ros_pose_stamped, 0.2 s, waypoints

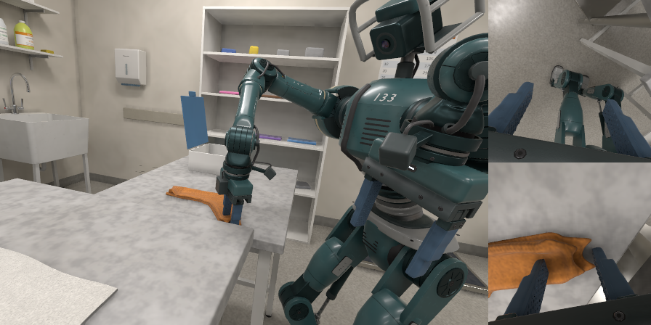R 443 -9 876, 2 -12 -99, -18 98 -12, 51. L 303 330 1017, 4 -17 -98, 17 -97 18, 80. Base. Camera 558 571 1177, -22 -94 -25, -97 21 9
right_pose: {position: {x: 0.4433, y: -0.0090, z: 0.8763}, orientation: {x: -0.092, y: 0.994, z: -0.061, w: 0.004}}
right_gripper: {position: 0.0515}
left_pose: {position: {x: 0.3032, y: 0.3296, z: 1.0167}, orientation: {x: 0.992, y: 0.088, z: 0.013, w: 0.089}}
left_gripper: {position: 0.0804}
base: {forward: 0.0000, left: 0.0000, turn_left: 0.000}

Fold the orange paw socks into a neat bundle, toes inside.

right_pose: {position: {x: 0.4433, y: -0.0090, z: 0.8733}, orientation: {x: -0.092, y: 0.994, z: -0.061, w: 0.006}}
right_gripper: {position: 0.0518}
left_pose: {position: {x: 0.3033, y: 0.3297, z: 1.0166}, orientation: {x: 0.992, y: 0.088, z: 0.013, w: 0.089}}
base: {forward: -0.0001, left: 0.0000, turn_left: 0.000}
